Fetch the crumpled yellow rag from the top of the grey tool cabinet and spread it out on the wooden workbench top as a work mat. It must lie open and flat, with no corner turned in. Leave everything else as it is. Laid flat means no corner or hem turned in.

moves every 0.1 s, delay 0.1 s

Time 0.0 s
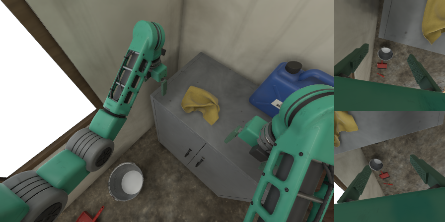C562 R557613275500600500573500432104e523586194 L486638354500600500573500432104e444610277 E543563

hold
B500505500
B500518500
B500534500
B500545500
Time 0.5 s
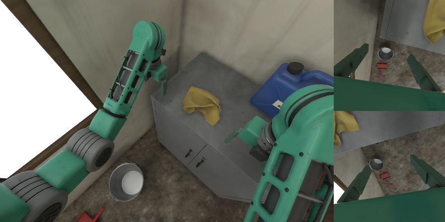C563 R557613274500600500573500432104e524586193 L487638353500600500573500432104e445610276 E543563

B500547500
B500540500
B500525500
hold
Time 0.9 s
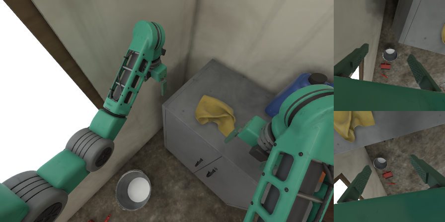C562 R557613275500600500573500432104e525586193 L486638354500600500573500432104e445611276 E543563

hold
hold
hold
hold
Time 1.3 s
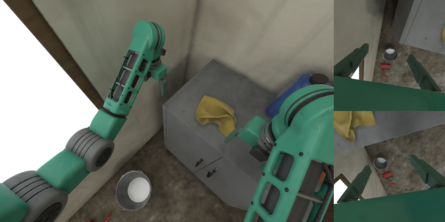C562 R557613275500600500573500432104e523586194 L486638354500600500573500432104e444610278 E543563

hold
hold
R501503503500495500497 L503501498501503500500
R502507506500489500490 L508502495502507500492
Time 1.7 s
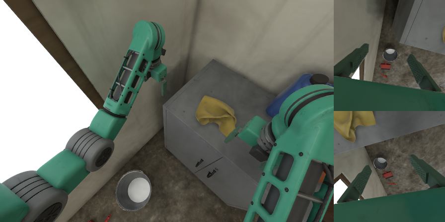C562 R557613275500600500574500432104e523586194 L486638354500600500573500432104e444610277 E543563

R504513510500481500500 L515505489503513500500e501503490
R506517514500475500482 L520506486504518500485e501504487
R507521517500470500500 L523508483504522499500e501506484
R507522518500467500485 L524507483505523499483
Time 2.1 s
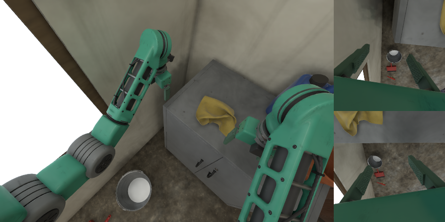C562 R559619280500600500590500456090e525588197 L493640349501600505558504418095e444612274 E543563

R507522518501466500500 L525507483505523499500
R507522518501467500490 L525507483505522500493
R507522518501467500500 L525508482505523500500
R507522519501467499489 L525507482505523499491
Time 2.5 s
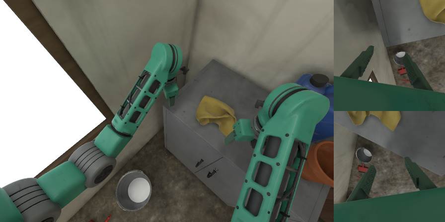C562 R562628287499600499600501502071e527589202 L503643342504599511528510405075e445616268 E543563

R507523519501466499500 L525508482505523498500
R506523519500467500489e505496514 L525508482505523498491
R507522519500466500500e505493513 L526507482504523497500
R507521518501467500489 L526507483503522496491
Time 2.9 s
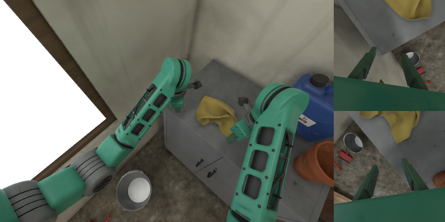C562 R564638295500600499588501548056e529589208 L513646335511598516496517401062e445619263 E543563

R507522518501466500500 L526508482503523496500
R507522518501467500489e506501515 L525507481503523495491e499502495
R508523519501466500500e506500516 L526507481503523495500e498500495
R507522519501467499489 L525507482503522495492
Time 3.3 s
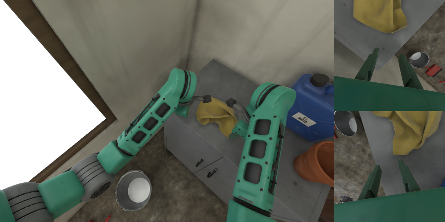C562 R567646302499600499556501583040e531586214 L524649327521597515466522409048e445621259 E543563

R507521518501468499500e506500517 L525507482503522496500e499501496
R506520516501470500495 L522506484503520496496
R506516513500477500500 L517505487503516497500
R504510509500485500500 L511503491502510498500
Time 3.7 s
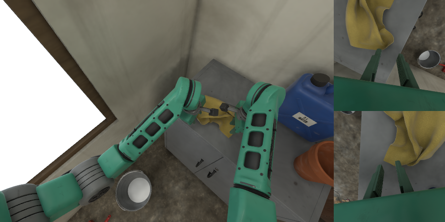C562 R570654309499600500515500599030e534585221 L533651320530595511441528424040e444621257 E543563

R502504505501492499500 L506502496500505499500
R500502501 L502501499500502499500
hold
hold
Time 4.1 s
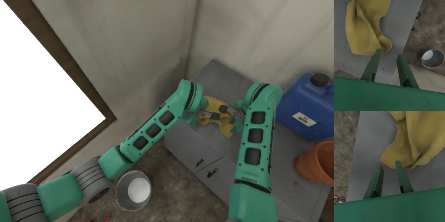C562 R571656311500600500505500600030e535583223 L536652319533594510437530429040e444621256 E543563

hold
R500503500 L502504501
R500506500500499501500 L504510502
R500511500 L506518504
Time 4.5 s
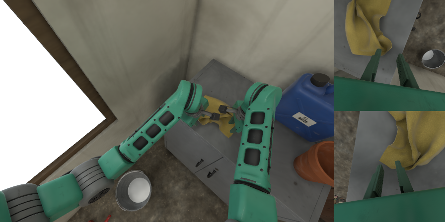C562 R571657310500600500505500600030e535584223 L536653319533594510437530428040e444621256 E543563

R501514500500499500500 L508523506
R500519500 L508525505
R499519500500499500500e500509502 L507522504e501501501
R499515500 L506516503
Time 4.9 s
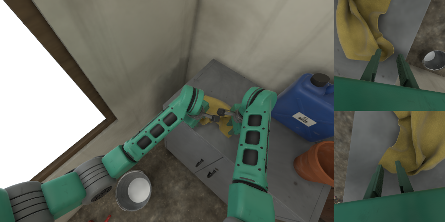C562 R571663311500600500504500600030e535585224 L539662321533594510437530428040e446622257 E543563

R500511500 L504510502
Re500505500 L502504500e500499500
L500502500
hold
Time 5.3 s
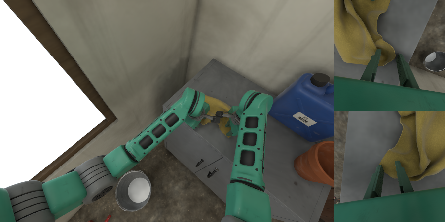C562 R571667311500600500503500600030e535587224 L541665321533594510437530428040e446622258 E543563

hold
hold
R500502500
R500504500
R500506500
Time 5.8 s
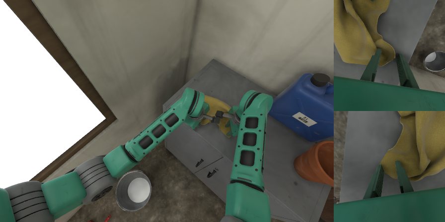C562 R571667310500600500503500600030e535588224 L541665321533594510437530428039e446621257 E543563

R500505500
R499506500
R499508499
R500500499
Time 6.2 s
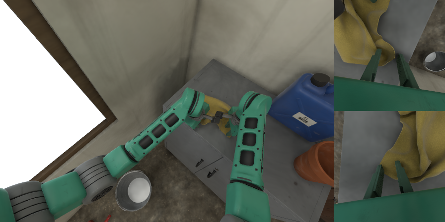C562 R571668311500600501503499600029e536588224 L540665321533594510437530428040e446622257 E543563

hold
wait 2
R499501499
hold
L500500500500500500460
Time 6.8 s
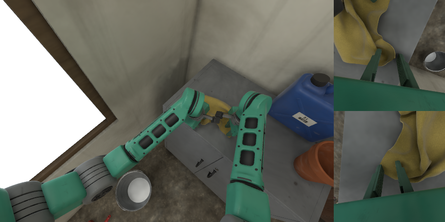C562 R571668311500600500503500600030e536588224 L540665321533594510437530428040e446621257 E543563

R499502499
R499504499500500500490
R500505501500500500490
R499506502499500500490
R499508503
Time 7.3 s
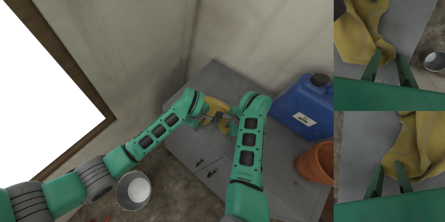C562 R571668311500600501503499600029e536588224 L541665322533594510437530428036e446621258 E543563

R499508503499500501490
R499508501499500501490
R499507498499500500493
R498506496499500500500
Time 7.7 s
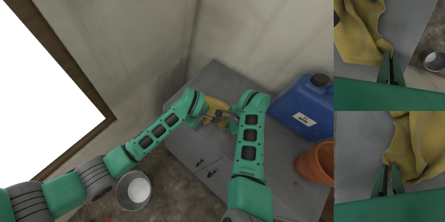C562 R571669314500600501503499600009e537584228 L541665322533594510437530428002e446622257 E543563

R498505496499500500495
hold
hold
L499500499
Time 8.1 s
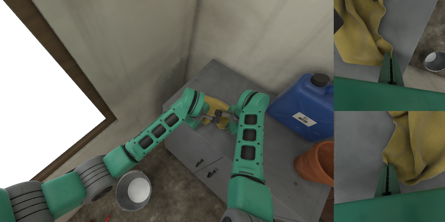C562 R571670314500600501503499600002e536584228 L541665322533594510437530428002e446621257 E543563

R498500497 L499496499
R498493496 L499489499
R499481496501501501500 L500478499500501500500
R500468497502503502500e498512488 L500468498499502499500
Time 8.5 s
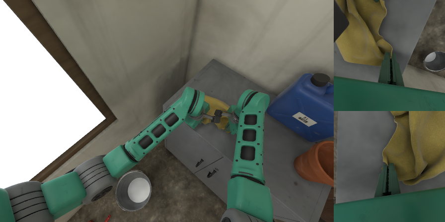C562 R571669313500600500503500600002e536585227 L540663321533594510437530428002e446621258 E543563

R499457494504505504500e498513482 L500457497499505499500e502496502
R498452491506506505500 L499453495498507499500
R497449488507507506500 L500449494498508499500
R497447486507508507500 L499448493497508498500
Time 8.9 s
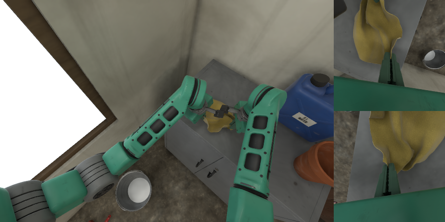C562 R570653310496600506509494599002e535591220 L540648320535593507433530432002e448619259 E543563

R496447484507509507500 L498448492497508498500
R496450481507508506500 L497451490497509498500
R494455475507508506500 L497456487498509499500
R494458469507508506500 L496459485498508499500
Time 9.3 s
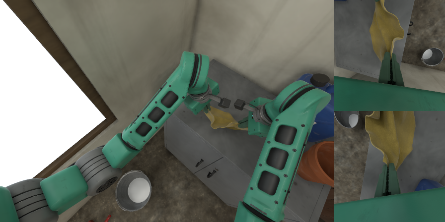C562 R568632304489598518522485596002e535594210 L539627317538592500427530439002e451613263 E543563

R493460465507508505500 L496461483497508499500
R493461464507507505500 L495462483497507499500
R494462465507507505500 L495464484498507499500
R495465467506506504500 L496466485498507499500
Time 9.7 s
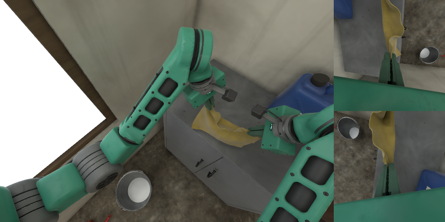C562 R566615291485594530533476591002e532598199 L537610310539592492421530446002e453606265 E543563

R495473475505505503500 L497475488498506499500
R496482484503503503500 L498483492
R499492492501502502500 L499492496
R500497497 L500497499500501500500
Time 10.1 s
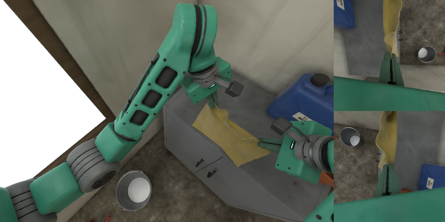C562 R564604280484591538541471586002e530600191 L536599305540591487418530452002e453600265 E543563

R500500500
Le495494496
Re500501500 L500500500e496494497
Le497496497
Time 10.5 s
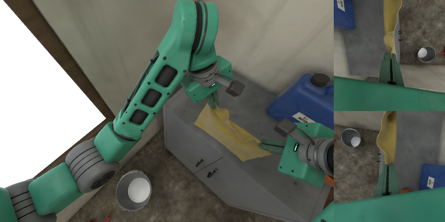C562 R564603279483591538542471586002e530599190 L536599305540591487417530452002e453599265 E543563

hold
hold
hold
hold
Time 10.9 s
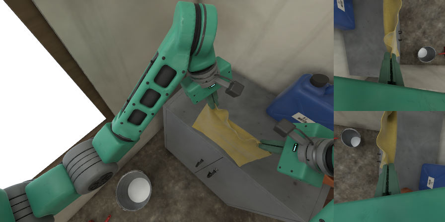C562 R564604279483591538542471586002e530600190 L536599305540591487417530452002e453598264 E543563

hold
hold
hold
hold
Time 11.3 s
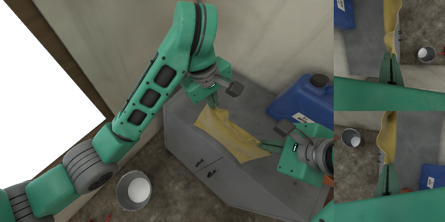C562 R564604279483591538542471586002e530600190 L536599305540591487417530452002e453598264 E543563

E499500
E484495
E456487
E422476
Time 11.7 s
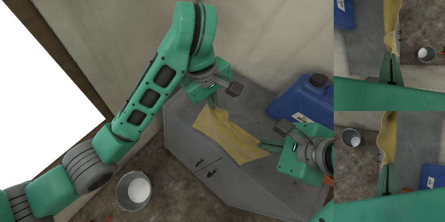C562 R563604280483591538541471587002e531600191 L535599305540591488418530451002e452598264 E542562

E393468
E378464
E382465
E403471
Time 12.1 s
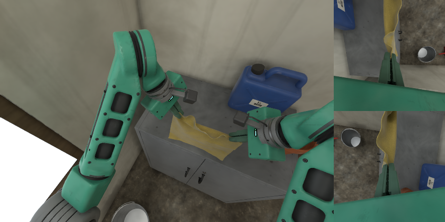C556 R542606299470591529505471596002e545602204 L506601312542591504442530424002e445600242 E520556

E438481
hold
hold
hold
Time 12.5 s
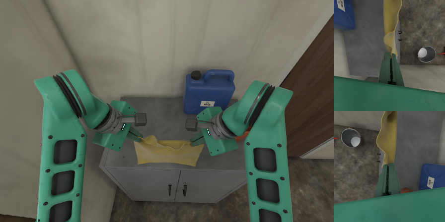C550 R518608307462591517473471592002e552604219 L480603308538591517470530409002e445602222 E501550

hold
hold
hold
hold
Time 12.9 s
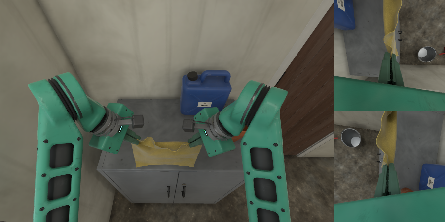C550 R517608307462591517472471592002e553604220 L479603308538591518472530409002e445602221 E500550

B500499499
B500497495
B500494491
B500492486
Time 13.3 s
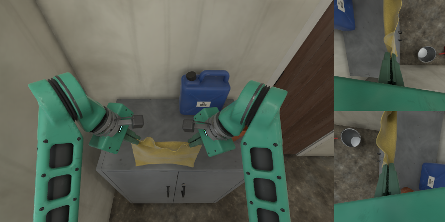C550 R517608307462591517472471592002e552604220 L479603308538591518471530409002e445602221 E500550

B500489481
B499486477
B499483473
B499481469
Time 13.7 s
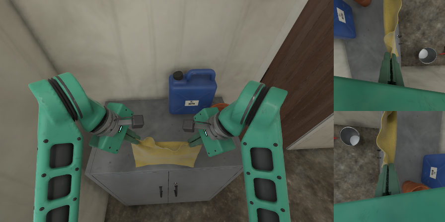C549 R517608307462591517472471592002e551604220 L479603308538591518471530409002e444602221 E500550

B499478464
B499476460
B499474456
B498471452
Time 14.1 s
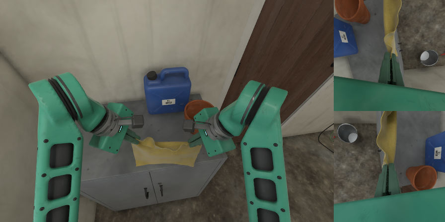C550 R517608307462591517472471592002e551604221 L479603308538591518471530409002e443602220 E500550

B498469448
B498467445
B498465442
B497462438
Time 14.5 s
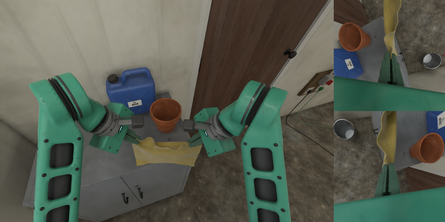C549 R517608307462591517472471592002e550604221 L479603308538591517471529409002e443602220 E500550

B497460435
B497459431
B496457428
B496456426
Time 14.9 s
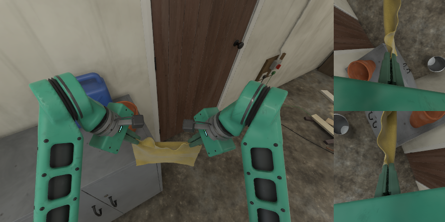C549 R517608307462591517472471592002e549604221 L479603308538591517471529409002e442602220 E500550

B496454424
B496452421
B496451419
B495450417
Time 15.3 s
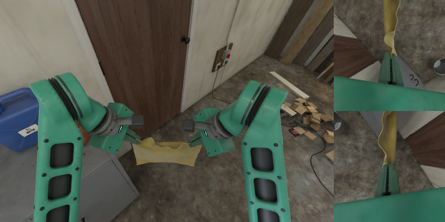C549 R517608307462591517472471592002e549604221 L479603308538591517471529409002e442602219 E500550

B495450417
B495448414
B495448414
B495447412
